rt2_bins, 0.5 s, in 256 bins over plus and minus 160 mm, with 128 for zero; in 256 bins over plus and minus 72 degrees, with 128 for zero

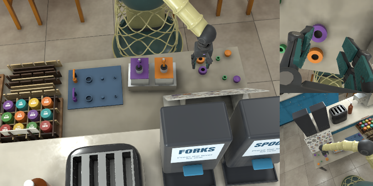R 672 252 887, 1 0 -100, -6 -100 0, 55. Camera 1534 -13 2289, -46 -3 -89, 5 100 -5

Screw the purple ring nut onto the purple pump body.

0 125 140 112 128 128 128 130
